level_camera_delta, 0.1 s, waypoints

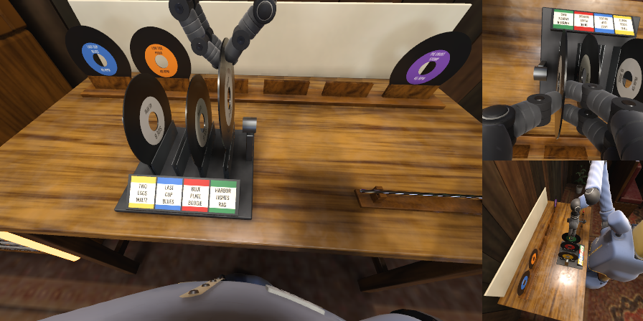R -24 95 286, -5 100 0, -100 -5 5, 0, tips 0 -11 176, 15 9 178, -15 8 178. Base. Head 8 50. Camera 1116, 0 77 64, 100 0 0

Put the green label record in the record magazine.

R499511500500500500500t500513494i500491496m500488495 E498497
